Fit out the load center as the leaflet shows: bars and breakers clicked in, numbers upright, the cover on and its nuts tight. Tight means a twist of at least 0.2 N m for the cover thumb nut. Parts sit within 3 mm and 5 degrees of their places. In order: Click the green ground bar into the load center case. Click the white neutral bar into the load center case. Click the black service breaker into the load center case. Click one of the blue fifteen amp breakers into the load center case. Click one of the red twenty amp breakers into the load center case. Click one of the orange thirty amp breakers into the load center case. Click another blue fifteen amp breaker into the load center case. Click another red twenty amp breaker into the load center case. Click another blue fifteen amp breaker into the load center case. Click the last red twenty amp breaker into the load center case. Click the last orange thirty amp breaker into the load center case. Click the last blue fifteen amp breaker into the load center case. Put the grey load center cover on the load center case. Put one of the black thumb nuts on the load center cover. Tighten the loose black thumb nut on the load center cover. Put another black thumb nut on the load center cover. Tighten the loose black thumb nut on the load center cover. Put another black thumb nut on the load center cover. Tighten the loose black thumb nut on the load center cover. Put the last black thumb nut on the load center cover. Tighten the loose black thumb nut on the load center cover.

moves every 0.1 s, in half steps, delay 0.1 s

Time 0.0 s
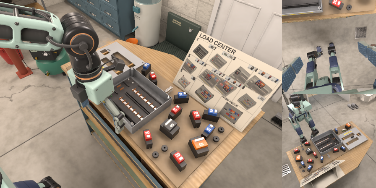C549 R471621333501600500578500438138e395524297

hold
R500494500
R500480500e500482500
R500464500e500464500
R500456500e500456500
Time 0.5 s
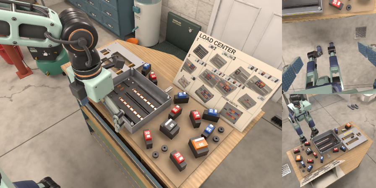C549 R471617333501600500578500438138e395521297

R500458500e500458500
R500466500e502460501
R500482500e502476501
hold
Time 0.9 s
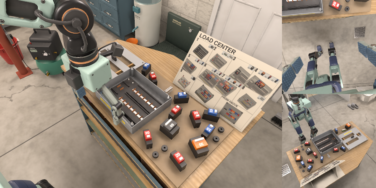C549 R471610333501600500578500438138e395513297

hold
hold
hold
hold
B506500497
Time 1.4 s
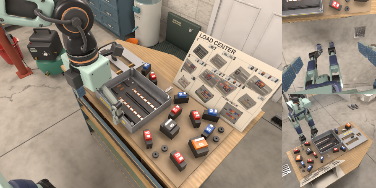C549 R471610333501600500578500438138e395513297

B517499492
R503502502 B531497486
B543496480
B553495476
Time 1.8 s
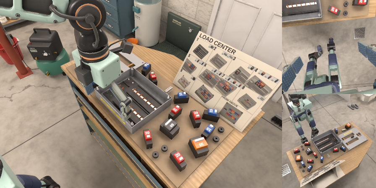C549 R479610337501600501576500435138e400513301

B559494473
B561494472
B559494473
B553495475
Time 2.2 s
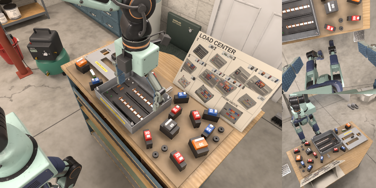C549 R504610348501600500570500428138e425513321

B544496479
B533497484
B521498490
B508499496
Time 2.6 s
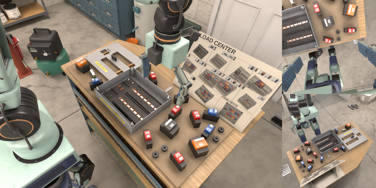C549 R519610353500600500566500425138e438513330

hold
hold
hold
hold
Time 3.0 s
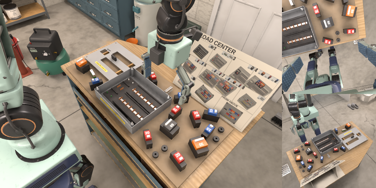C549 R518610352501600500566500425138e438513330

hold
R496500503500500500460
R486506515500498500460
R472514533500494500460
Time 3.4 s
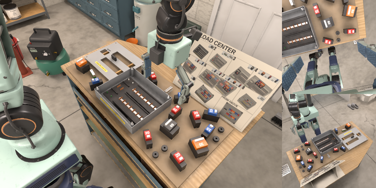C549 R518610353501600500566500425132e438513330

R453524555500486500460
R439530572500480500460
R432532578500474500460
R431532580500470500460
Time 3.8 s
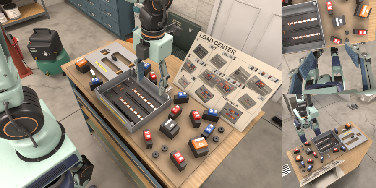C549 R505617368501600500577499436070e433512330

R432532578500468500462
R432534578502468501500
R432534578502468501500
R432532578501468503500
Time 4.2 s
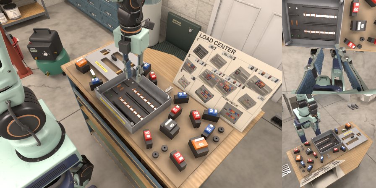C549 R490624385501600500590499456032e433513333

R432532578501468503500
R432534578502468501500
R432534578502468501500
R432532578502468501500
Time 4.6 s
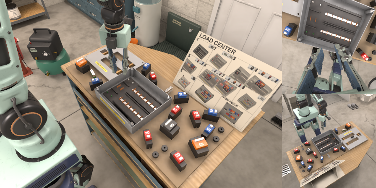C549 R477631400501600500597499476032e435514338

R432532578502468501500
R432534578502470501500
R431534580502470501500
R434534579502468501500
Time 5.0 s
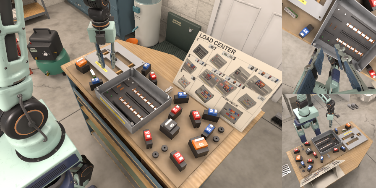C549 R462638418500600500600500500032e438517349

R431534580502468501500
R432532578502468501500
R432532578502468501500
R435534577502468501500
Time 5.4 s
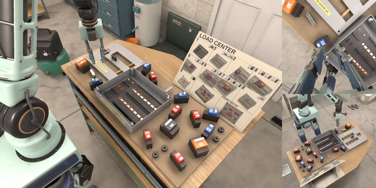C549 R447645435500600499597500524032e440523363

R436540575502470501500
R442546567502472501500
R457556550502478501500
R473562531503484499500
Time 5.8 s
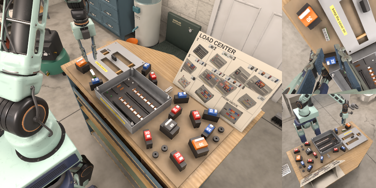C549 R432656452500600499589501546032e439535382

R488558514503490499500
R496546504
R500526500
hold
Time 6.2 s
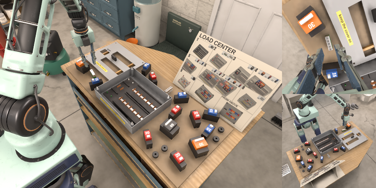C549 R431666454500600500586500550032e439540387

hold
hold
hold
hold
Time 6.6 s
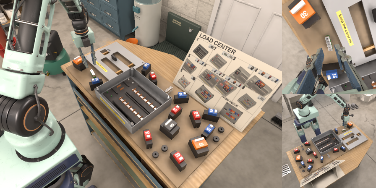C549 R431666454500600500586500550032e439540387

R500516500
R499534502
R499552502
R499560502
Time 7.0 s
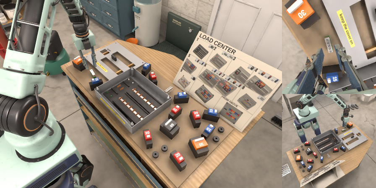C549 R431673454500600500586500550032e439544390

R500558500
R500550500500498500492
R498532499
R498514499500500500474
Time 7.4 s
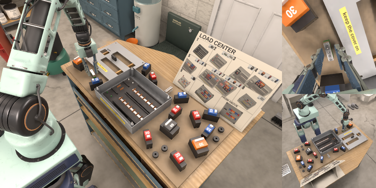C549 R431683454500600500586500551030e439549394

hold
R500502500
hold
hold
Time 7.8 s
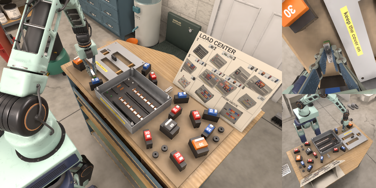C549 R430684454500600500586500551015e439550395

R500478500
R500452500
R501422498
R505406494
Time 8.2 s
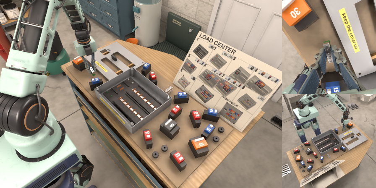C549 R430675454500600500586500551015e439544391

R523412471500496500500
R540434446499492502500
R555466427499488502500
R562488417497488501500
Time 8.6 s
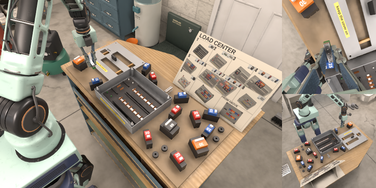C549 R438660443500600501583500556015e443532377

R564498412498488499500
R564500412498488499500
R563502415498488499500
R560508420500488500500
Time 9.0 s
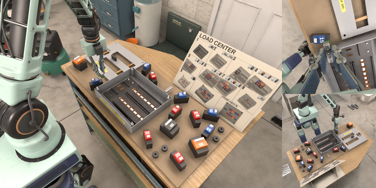C549 R451660426500600500578500562015e447527368

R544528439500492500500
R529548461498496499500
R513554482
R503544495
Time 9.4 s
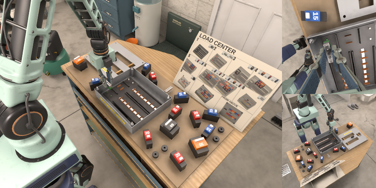C549 R459669415500600500575500566015e453527364

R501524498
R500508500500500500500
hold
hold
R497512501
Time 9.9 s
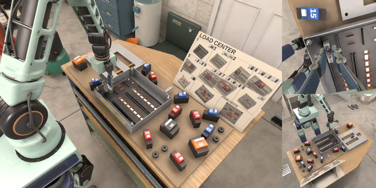C549 R459672414500600500575500566015e454529367

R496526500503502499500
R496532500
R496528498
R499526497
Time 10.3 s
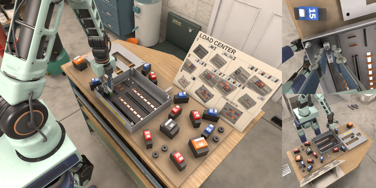C549 R459677414500600501575499566015e454532371

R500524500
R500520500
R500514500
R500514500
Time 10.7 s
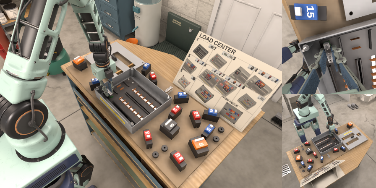C549 R459681414501600501575499566015e454534373

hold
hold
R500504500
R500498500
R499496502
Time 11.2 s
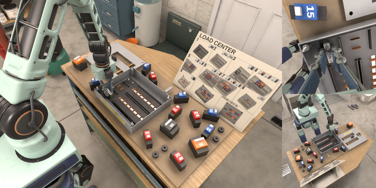C549 R459681414501600501575499566015e454534373

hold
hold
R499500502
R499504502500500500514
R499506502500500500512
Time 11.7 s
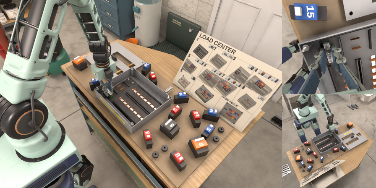C549 R459681414501600501575499566016e454534373

hold
hold
hold
hold
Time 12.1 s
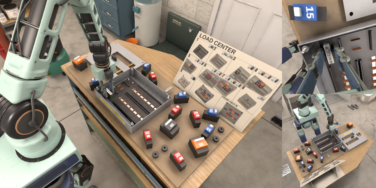C549 R458682414501600501575499566027e454534374

hold
R501478498
R501454498
R503426499
R511412501500502500505
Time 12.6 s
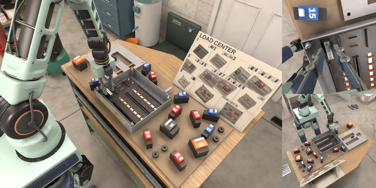C549 R459675414501600501575499566027e453531370

R538420504499516502500
R568442507499532502500
R593470511499548502500
R605490510499558502500
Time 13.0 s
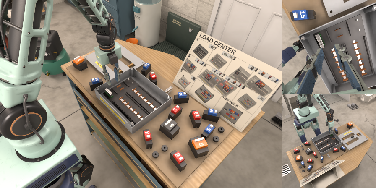C549 R472659415500600501588499547032e454525358

R606500508500562500500
R606502508498562499500
R605502510498562499500
R606502511501562498500
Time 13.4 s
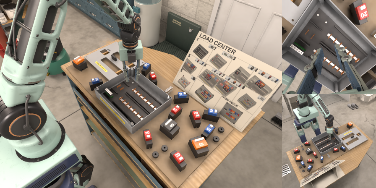C549 R492659417500600500600500508032e460529361

R606500508501562498500
R606500508501562498500
R605502510501562498500
R600502510498560499500
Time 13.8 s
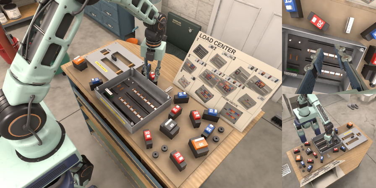C549 R516659419500600500592500461032e468537365

R592508508498554499500
R577520507501544498500
R552532504502528496500
R521536502501512498500
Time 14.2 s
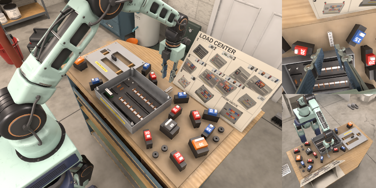C549 R535663421499600500570500428032e478550371

R504524502
hold
hold
hold
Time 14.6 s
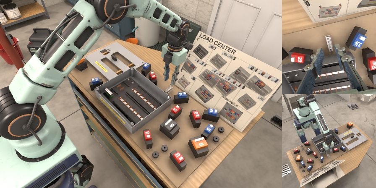C549 R536666421500600500569500427032e479552372

hold
hold
hold
R498500499
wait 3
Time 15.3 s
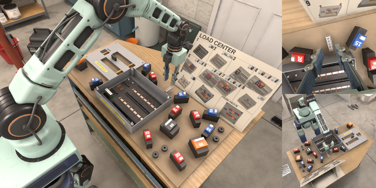C549 R535666421500600500569500428032e479551372

R503518499
R503536499500502500500
R503552499
R502560501
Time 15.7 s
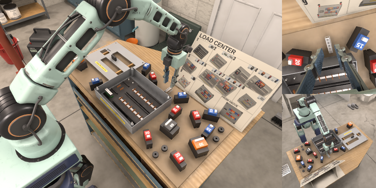C549 R536672421500600500568500427032e480554373

R500562500
R500552500501500498492
R500530500
R500512500500500500475
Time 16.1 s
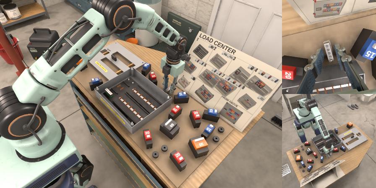C549 R536684421500600500568500427025e483561375

R500504500
R500504500
hold
hold
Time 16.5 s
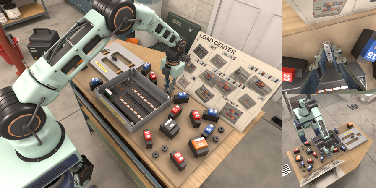C549 R536684421500600500568500427015e483562375

R500482500
R500456500
R500422500
R493404501500496500500
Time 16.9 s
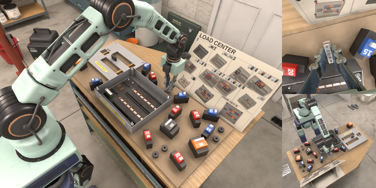C549 R536675421500600500568500427015e481556374

R473412509500476500500
R453432517499454502500
R438464521497442501500
R432488524500436500500
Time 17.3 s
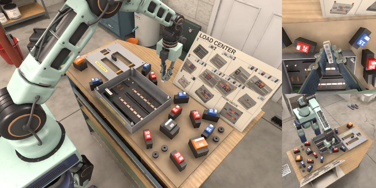C549 R527660424500600500587500450015e474545370

R428498524500434500500
R428498524499434502500
R427500526499434502500
R429500525499434502500
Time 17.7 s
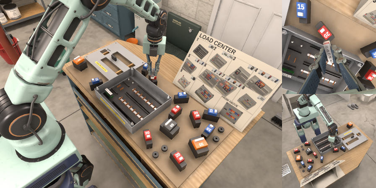C549 R513660428500600500600500492015e471542370

R428500524500434500500
R428500524502434501500
R427502526501434503500
R430506523499438502500
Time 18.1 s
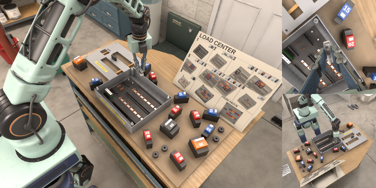C549 R495660435500600500588500548015e467539370

R442528518499456502500
R458550512500476500500
R478554509502490501500
R492544503
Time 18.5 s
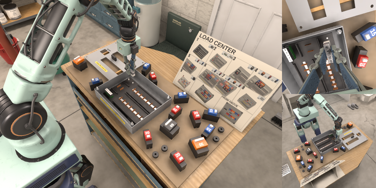C549 R486669438500600500575500566015e466542374

R500524500
R501508498
hold
hold
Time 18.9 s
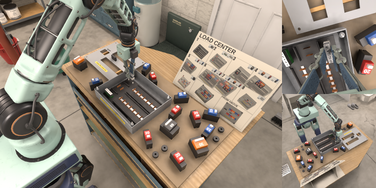C549 R485672438500600500575500566015e467544375

hold
hold
R502512501501500498500
R502526501502502496500
R502530501
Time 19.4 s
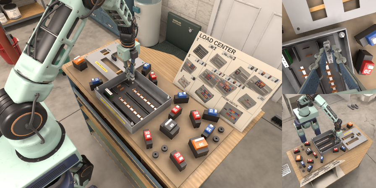C549 R486675438501600501575499566015e467545376

R502526501
R502524501
R500522500
R500520500
